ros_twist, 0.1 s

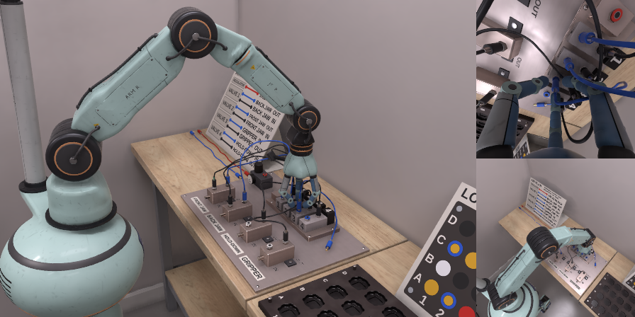R 504 -212 80, 0 -1 -100, 98 -18 0, 26, tips 0 -21 146, 18 10 147, -18 10 147. Camera -279 -1015 755, 53 73 -44, 81 -59 -2

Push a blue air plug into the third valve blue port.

twist: {linear: {x: 0.000, y: 0.000, z: 0.000}, angular: {x: 0.00, y: 0.00, z: 0.00}}
gripper: {position: 0.016}
thumb: {thumb_x: 0.000, thumb_y: 0.000, thumb_z: 0.000}
index: {index_x: 0.000, index_y: 0.000, index_z: 0.000}
middle: {middle_x: 0.000, middle_y: 0.000, middle_z: 0.000}
